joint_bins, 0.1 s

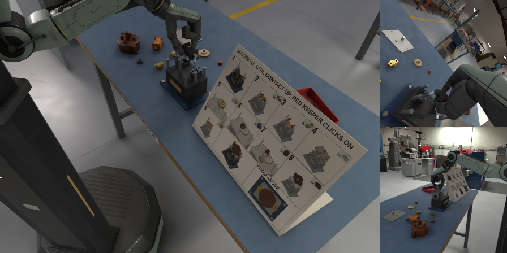R joints 54 -6 112 -8 -67 -13, 330 -388 168, -20 -19 -96, 70 -71 0, 13, tips 19 34 148, 21 78 150, 8 54 76, -14 52 68. Torso joints 830. Base. Camera -461 -545 738, 63 12 -77, 17 -99 -2

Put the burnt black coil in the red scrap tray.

125 133 133 119 117 137 0 129 127 129 128 128 128 128 128 128 128 128 128 128 128 128 128
